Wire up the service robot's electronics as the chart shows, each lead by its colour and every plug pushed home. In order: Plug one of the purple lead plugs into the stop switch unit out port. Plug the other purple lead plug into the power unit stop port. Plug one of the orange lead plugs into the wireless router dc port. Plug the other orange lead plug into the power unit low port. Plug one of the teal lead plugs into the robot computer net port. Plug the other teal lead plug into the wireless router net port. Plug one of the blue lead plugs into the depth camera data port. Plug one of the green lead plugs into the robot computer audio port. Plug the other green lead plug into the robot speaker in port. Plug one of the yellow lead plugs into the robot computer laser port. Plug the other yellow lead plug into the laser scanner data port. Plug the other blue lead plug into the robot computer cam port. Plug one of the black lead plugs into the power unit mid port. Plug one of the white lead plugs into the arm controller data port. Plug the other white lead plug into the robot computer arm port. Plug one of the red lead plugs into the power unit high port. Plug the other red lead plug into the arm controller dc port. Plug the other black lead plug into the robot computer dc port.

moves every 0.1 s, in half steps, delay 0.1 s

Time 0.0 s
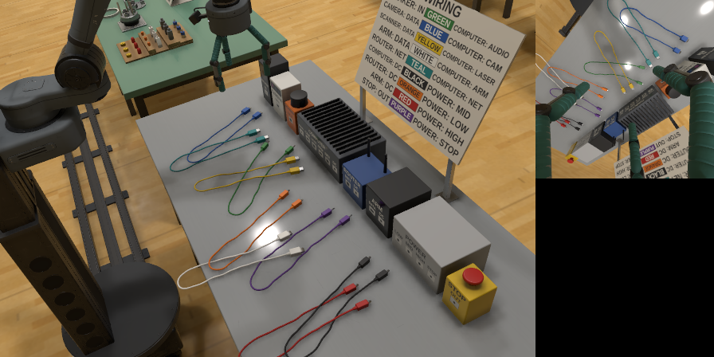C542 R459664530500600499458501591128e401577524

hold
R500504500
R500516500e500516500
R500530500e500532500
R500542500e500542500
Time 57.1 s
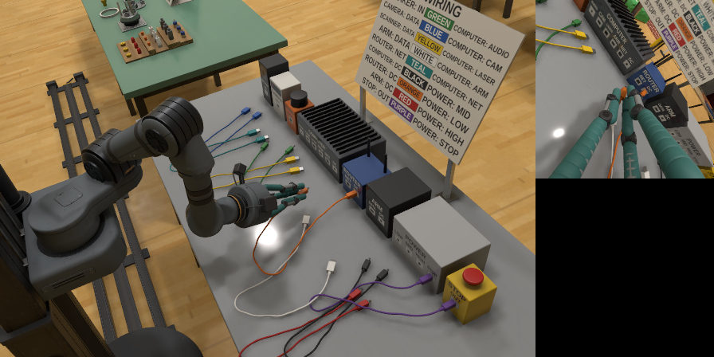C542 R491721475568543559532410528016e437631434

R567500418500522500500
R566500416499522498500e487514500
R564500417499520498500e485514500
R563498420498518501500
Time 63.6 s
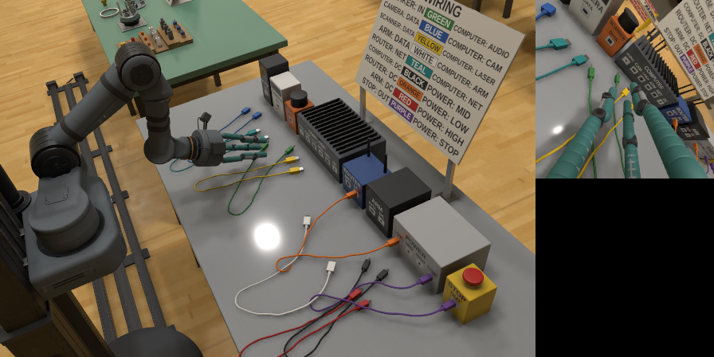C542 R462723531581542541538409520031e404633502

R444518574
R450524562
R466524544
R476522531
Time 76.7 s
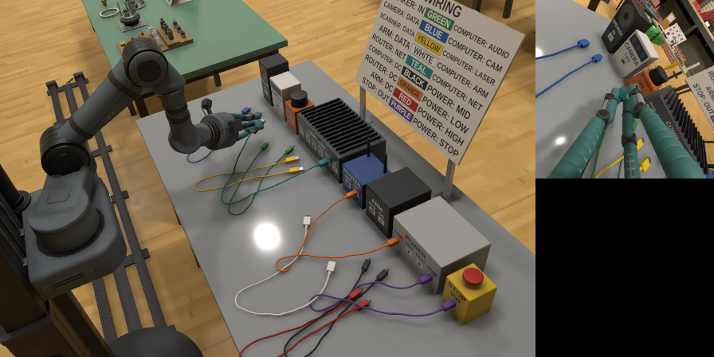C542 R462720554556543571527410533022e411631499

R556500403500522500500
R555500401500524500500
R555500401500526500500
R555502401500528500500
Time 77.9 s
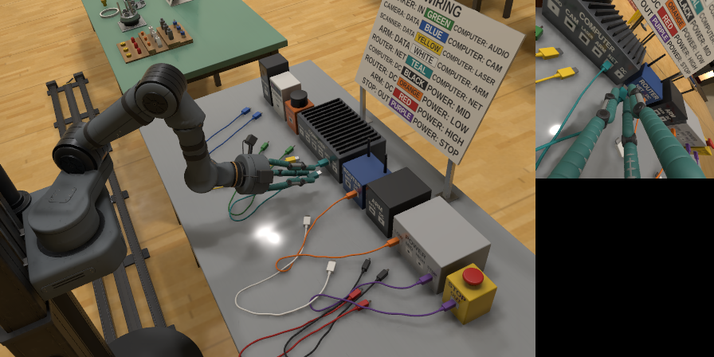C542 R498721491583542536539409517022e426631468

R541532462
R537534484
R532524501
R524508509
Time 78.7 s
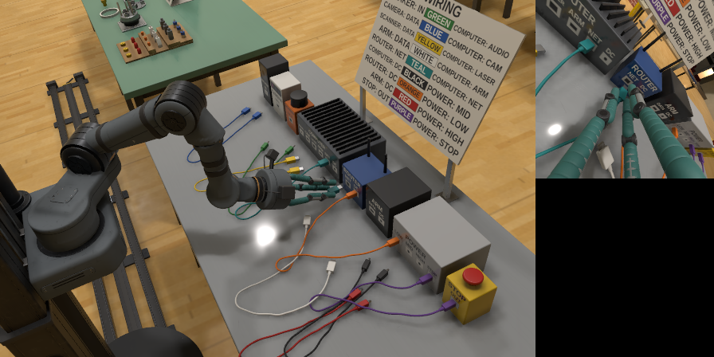C542 R509728485584542535539409516022e435639462

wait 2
R506498505
R514498510
R518498509
R517500507
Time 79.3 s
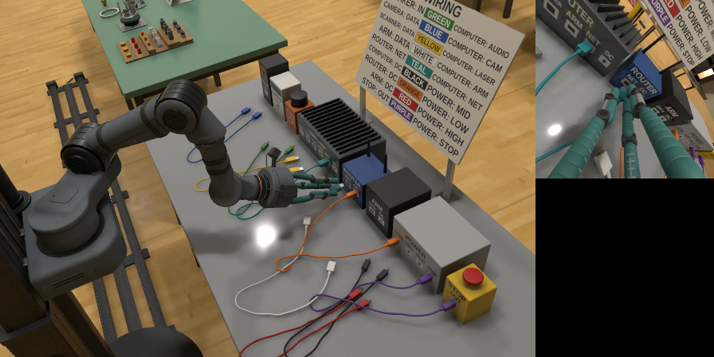C542 R511727486584542535539409516022e435639463

R514500506
R515500508
R515500508
R515500508
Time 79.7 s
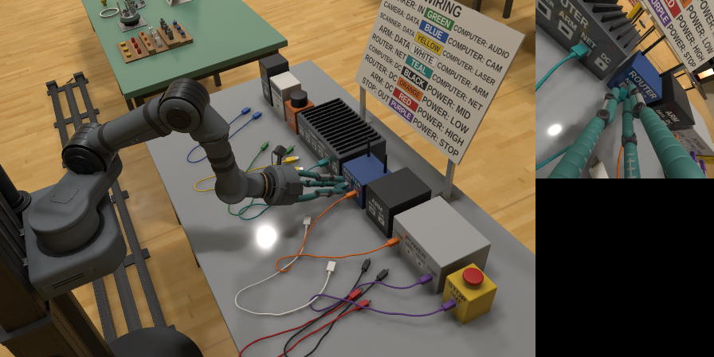C542 R514727488584542535539409516022e436639465

R519500509499500498500
R519500509
R524500511
R527500513
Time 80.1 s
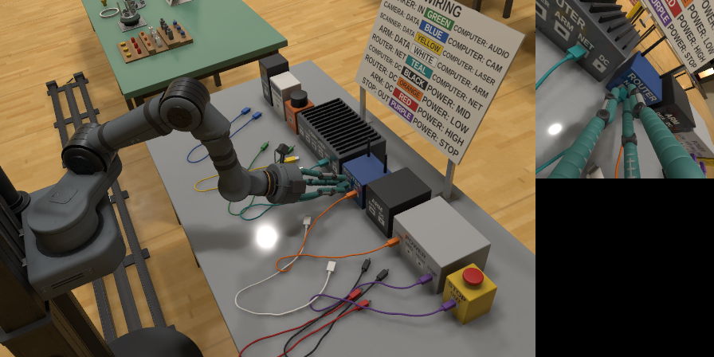C542 R516727489583543534540410517022e437639466

hold
R519498509
R510498505
R500498500
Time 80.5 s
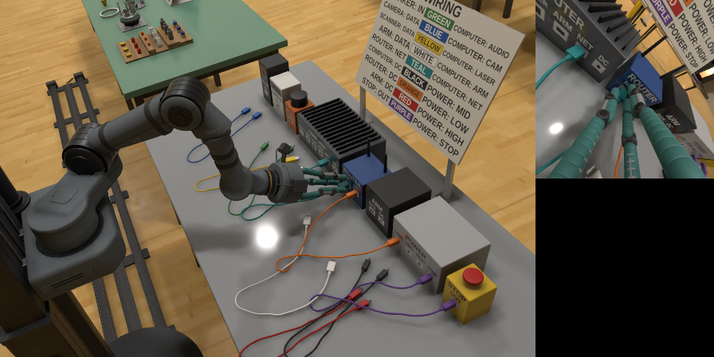C542 R516727489583544534540410517022e437639466

R497498499
hold
hold
hold
hold
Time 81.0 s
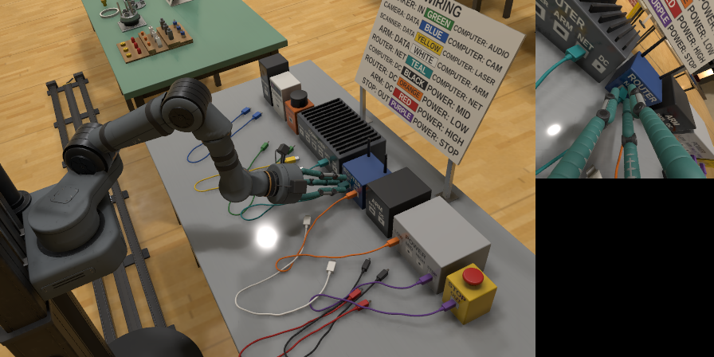C542 R516728489584542535539409517022e437640466

hold
R497498499500500500510
hold
hold
hold
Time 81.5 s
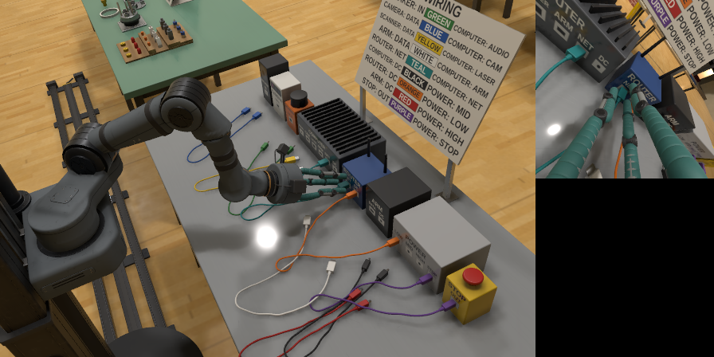C542 R516727489584542535539409517031e437639466

R500500500
R490488495
R477476493
R467476508
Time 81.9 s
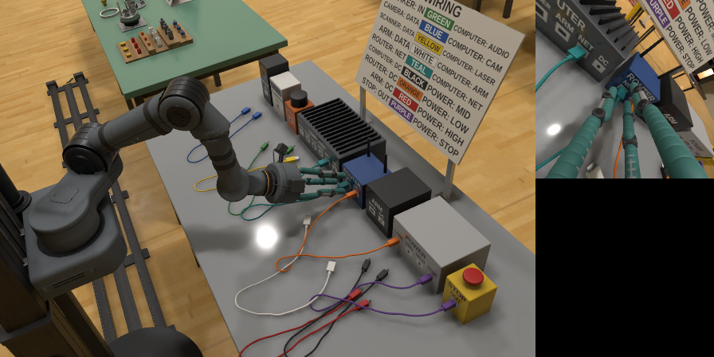C542 R514725488584542535539409517032e436638465

R461484531
R453494559
R446498576
R440500584500498500500
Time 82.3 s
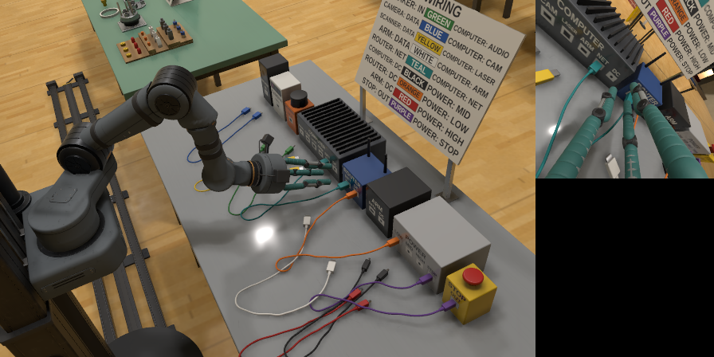C542 R505723496584542535539409517032e431634470

R438502589500494500500
R438502591500490500500
R437502593500486500500
R436500591500482500500
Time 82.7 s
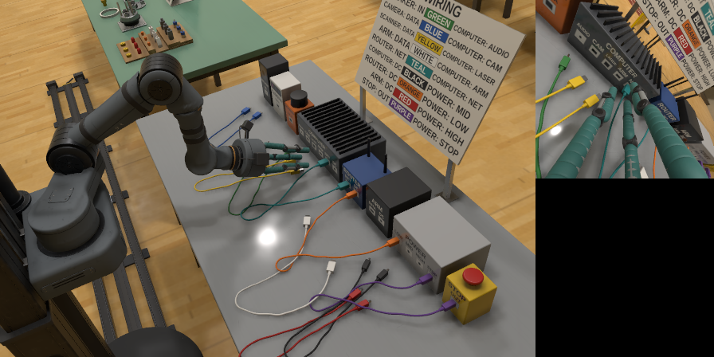C542 R491723515582542539538409519032e422633484

R436500591500482500500
R436500591500480500500
R436500591500480500500
R436500591500480500500
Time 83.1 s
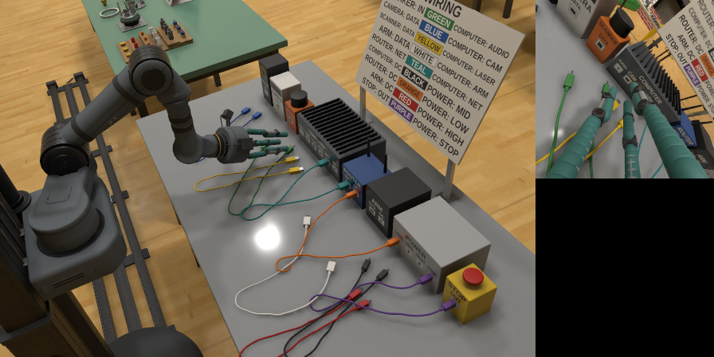C542 R477723535575542550535409524032e415633494

R436500591500478500500
R436500591500478500500
R436502591500480500500
R436502591500480500500
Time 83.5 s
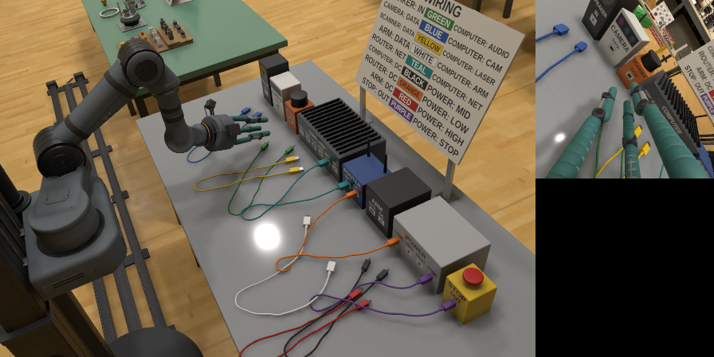C542 R463723555567542561531409529032e407633504

R436500589500482500500
R436504589501482502500
R438510589500484500500
R445520578500488500500
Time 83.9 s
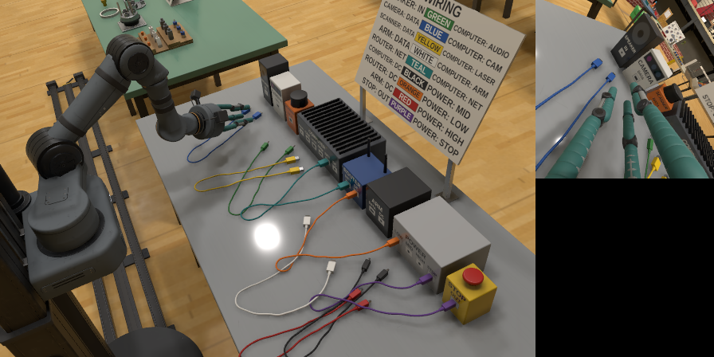C542 R450724574558543570527409533032e399634514

R453524565500492500500
R466524544
R476520531
R488512516
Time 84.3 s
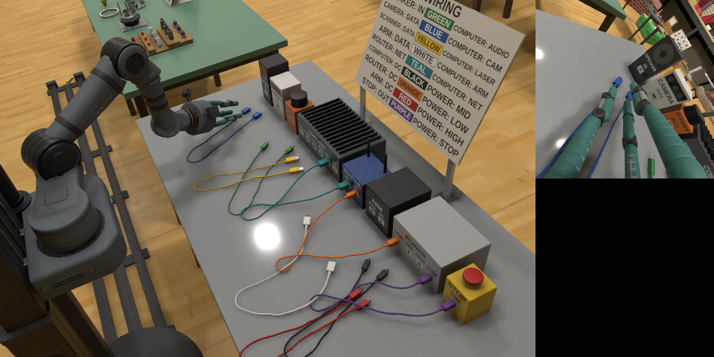C542 R440729587554543572525410534032e392639523

hold
hold
hold
hold
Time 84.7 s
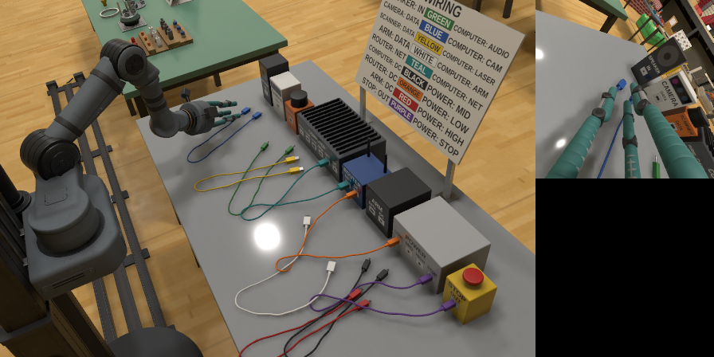C542 R439730588554543572525409534032e390641525

R509500514502504499500
R519500528503508501500
R525502538501512502500
R525504540500512500500
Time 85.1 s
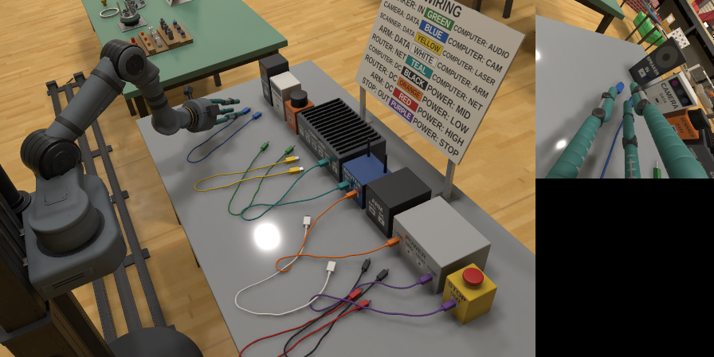C542 R442730592557542571527409532032e390642526

R518512532
R513520521
R507526510
R503526501
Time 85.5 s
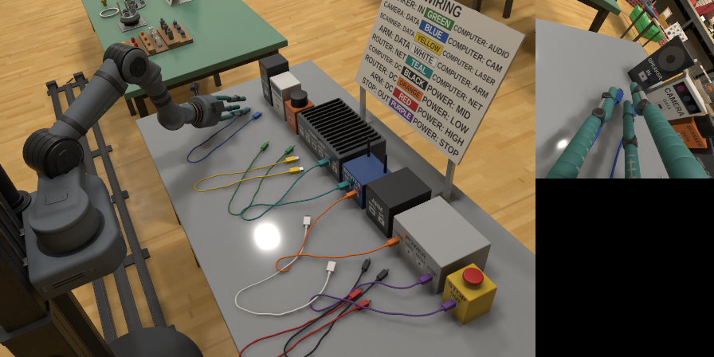C542 R446733599560542568528409531032e389646531

R499516498
R500504500500500500478
hold
R501500504
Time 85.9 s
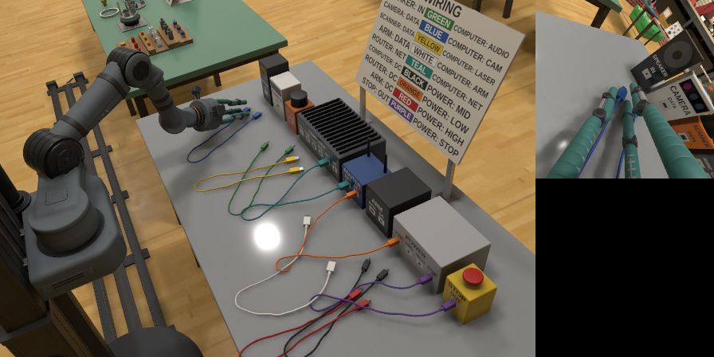C542 R446736599560542568528409531027e389649532

hold
hold
hold
hold
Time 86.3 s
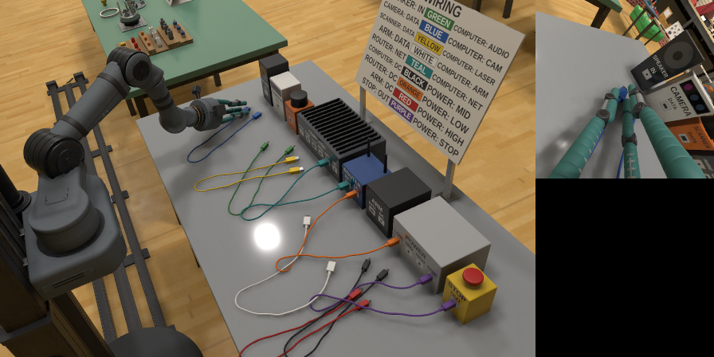C542 R446736599560542568528409531022e389649532

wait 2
R505484494500502500500
R509466489500504500500
R515454481500514500500
R521452473500526500500
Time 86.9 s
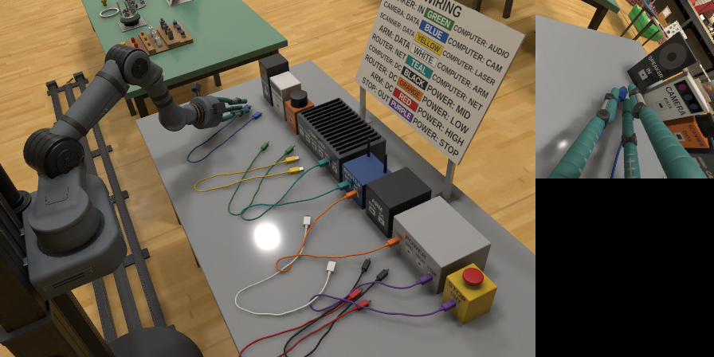C542 R447732598561542567528409531022e389646531

R523462466498532501500
R525478461498534501500
R532496456499534498500
R535512458499532498500
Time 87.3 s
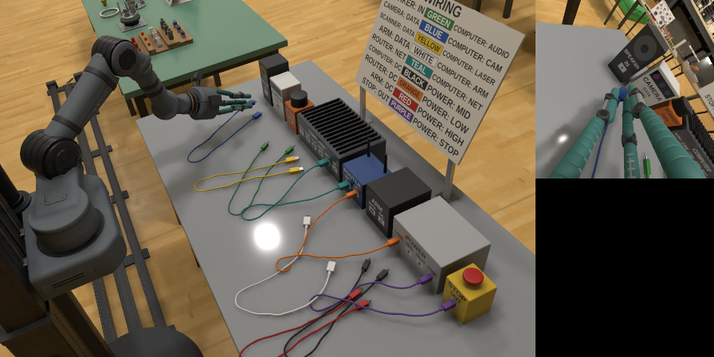C542 R452724591573543553535410525022e383640530

R537520472497526499500
R536518487498516501500
R531512499500508500500
R525504505
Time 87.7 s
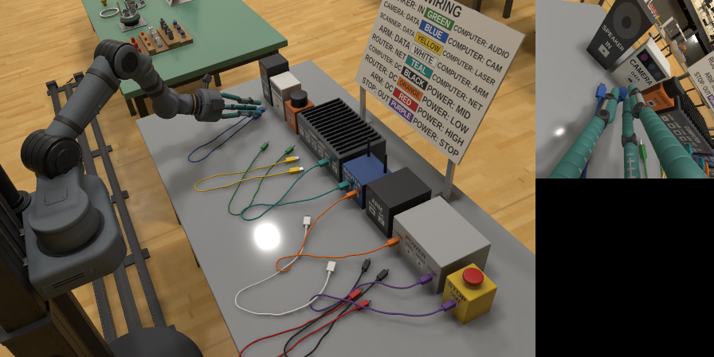C542 R460727585582543538538410519022e384644532

R512500505
hold
hold
R500500500
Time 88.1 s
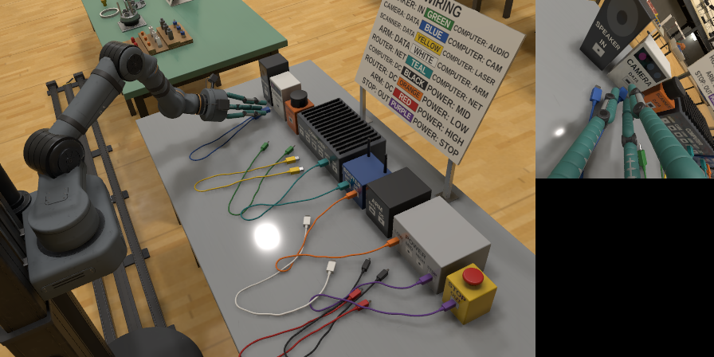C542 R463727585582542538538409518022e386645532

hold
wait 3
R508500506
R516500510
R518502509498500501500
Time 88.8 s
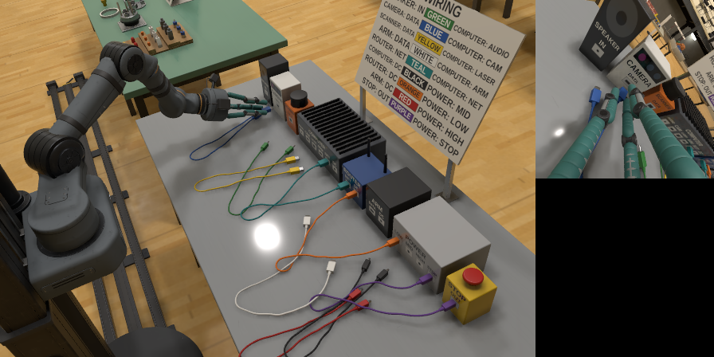C542 R465727586583542538538409518022e386646533

R515502508
R514500506
R513500507
R515500508
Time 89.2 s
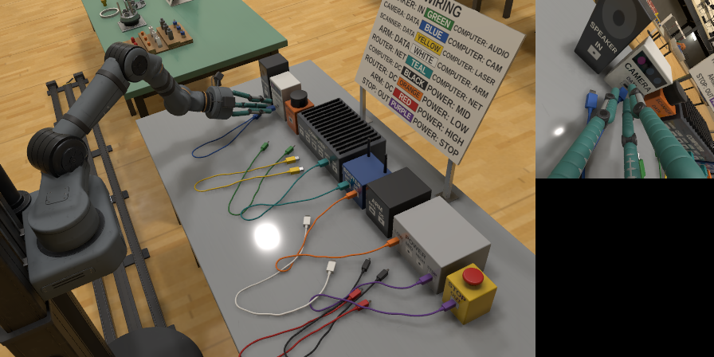C542 R468728588582543537538410519022e389647533

R517500507
R517498507
R522500510
R527500513
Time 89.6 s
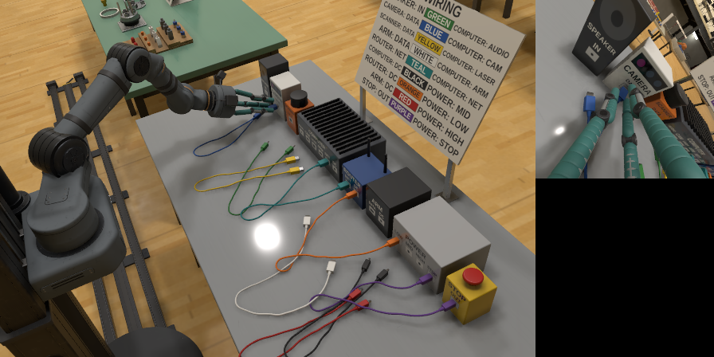C542 R470728589582544537539410519022e390647533

R531498513
hold
R519498509
R509498503
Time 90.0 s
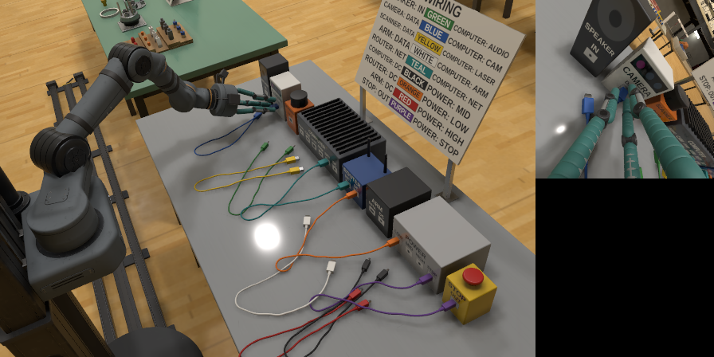C542 R471728589582545537540410520022e391647534

R500498500
R497498499
hold
hold
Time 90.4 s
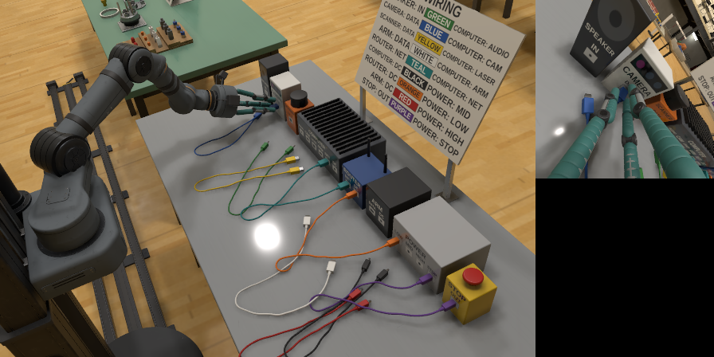C542 R471728589582543537539410519022e391648533

hold
R497498499
hold
R497498499502500499510
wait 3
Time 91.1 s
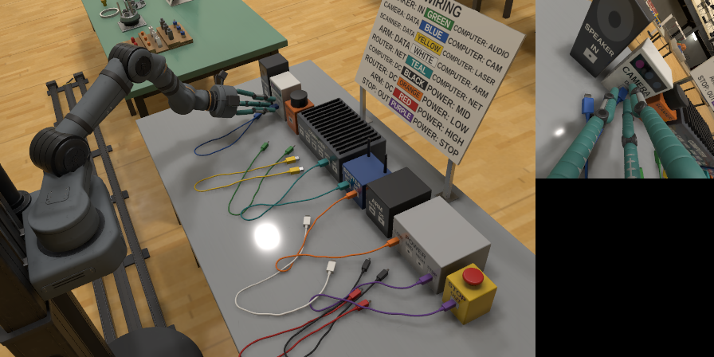C542 R471727589582543538538409518028e391648533

hold
R492492496
R481478491
R476474478
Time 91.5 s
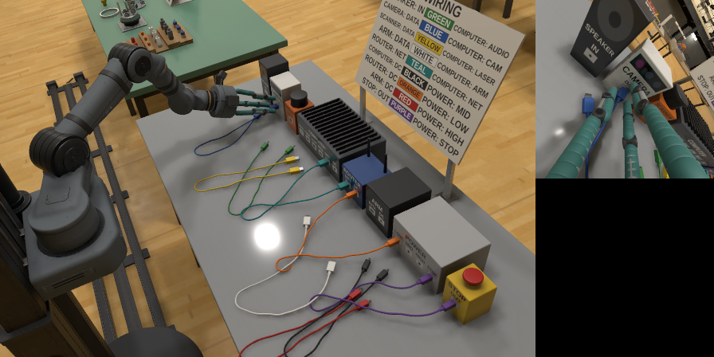C542 R470727589582543538538410518032e390647533

R482480462500500500493
R488490441497494499500
R492496427497482499500
R492500421500472500500e537476430
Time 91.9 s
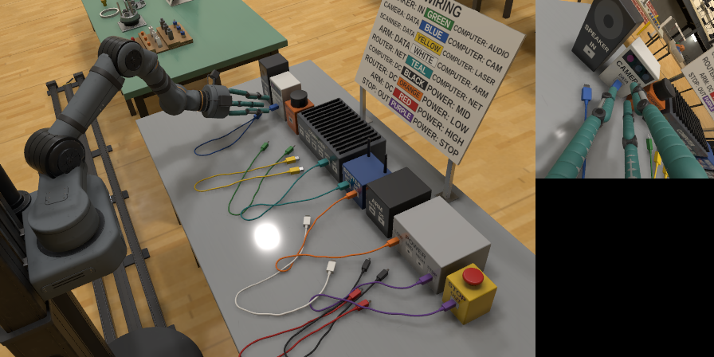C542 R466723581582542539538409520032e388640528

R491502425501468502500e547478422
R488502435501466502500e558480425
R491504438501464502500
R492504440501464502500
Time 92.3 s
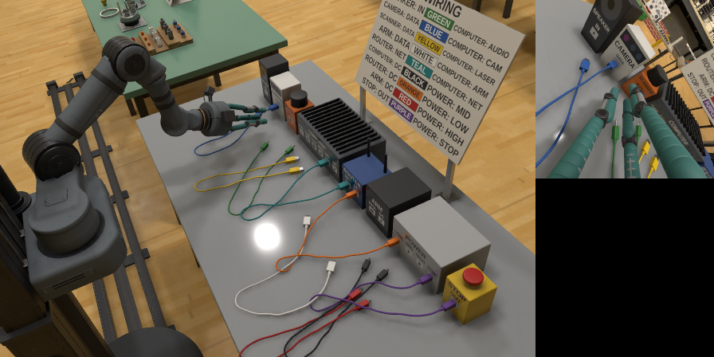C542 R463722565571542556532409528025e397635513

R491504438501464502500
R489508437501462502500
R490512434503462501500
R490518434502466499500
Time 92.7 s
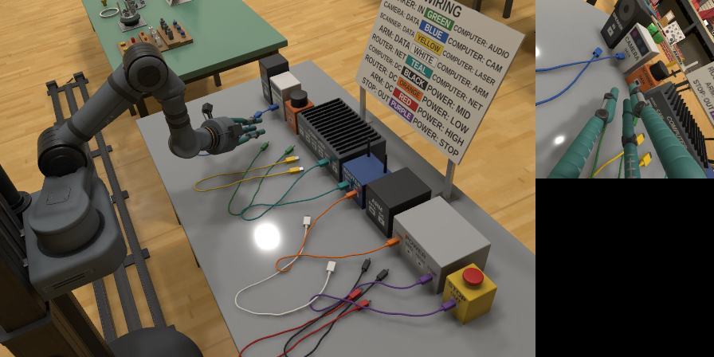C542 R461723552554543573525410535025e414633496

R490524436500470500500
R492526448501478502500
R496524461
R497516478500496500500
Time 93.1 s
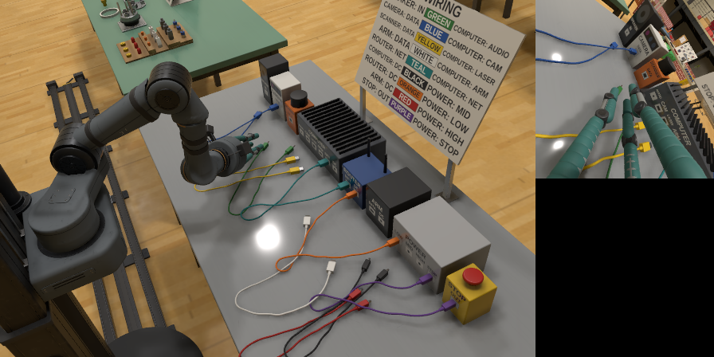C542 R459728539538542582518409539025e428637478

R498506492
hold
R502500499
hold
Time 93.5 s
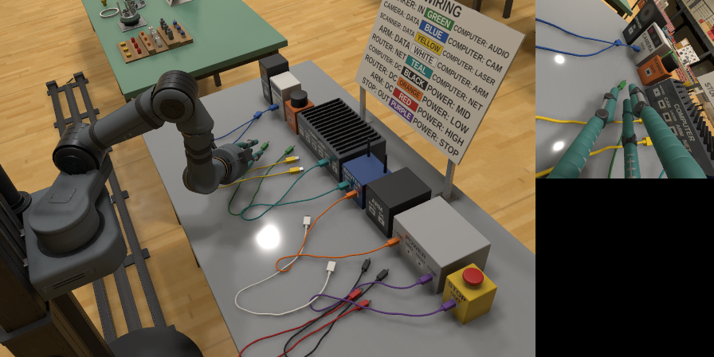C542 R458730536536542583517409539025e430640474

hold
R505500515500506500500
R512500532500510500500
R516502545500512500500
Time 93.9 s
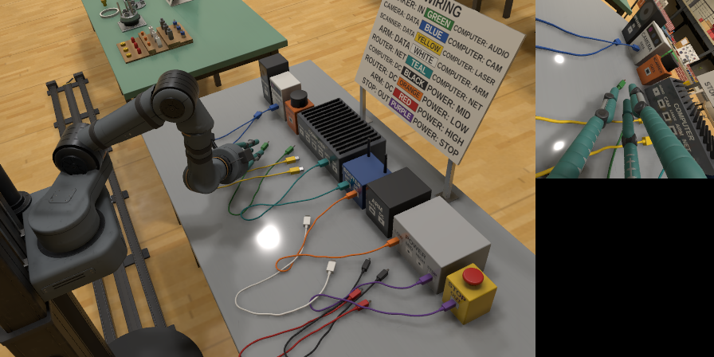C542 R459730537537542583518409538025e430639476

R519504547500514500500
R514512538
R510522524
R505530511500502500500
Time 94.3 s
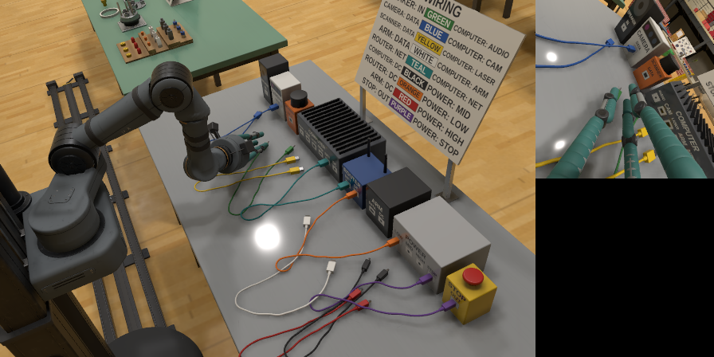C542 R462731546543542580521409537025e426641487

R501528502
R497516499
R500504500500500500482
hold
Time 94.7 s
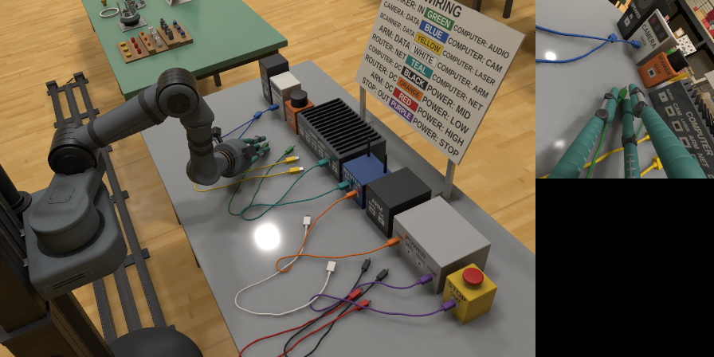C542 R463736547544542579521409537025e428646488

R503502501
R503500501
hold
hold
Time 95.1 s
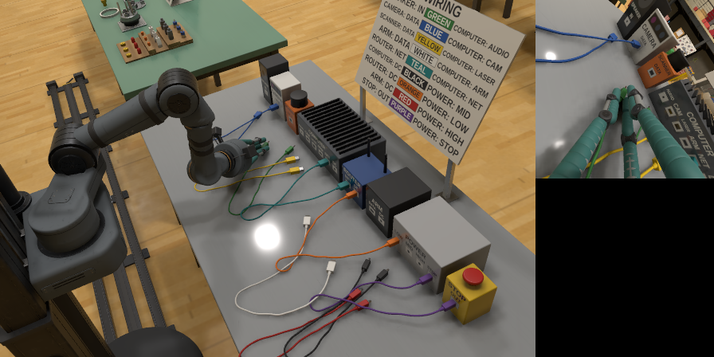C542 R463736548544542579521409537016e428646489

hold
hold
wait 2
R506484500500506500500
R514468498500514500500
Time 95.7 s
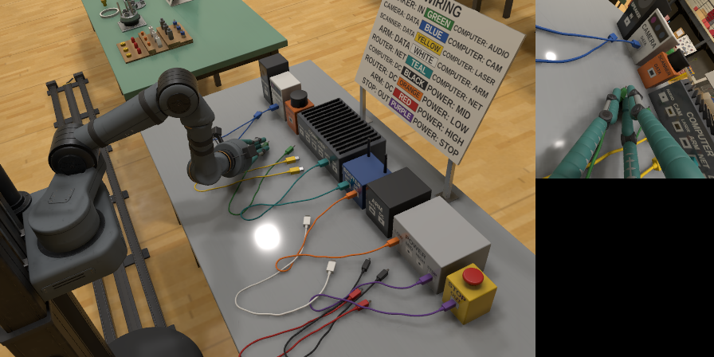C542 R463736548544542579521409537016e428646489

R520466496500524500500
R522474495499534498500
R524480497499538498500
R526486496500540500500
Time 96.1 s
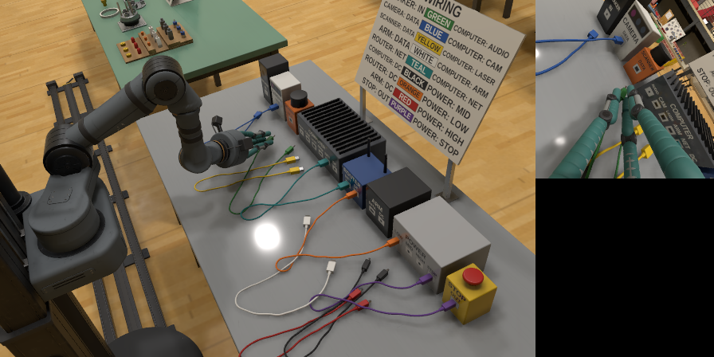C542 R468729547559542569528409532016e421640493

R530492495500540500500
R532500494499540498500
R537502497499538498500
R537502499499536498500
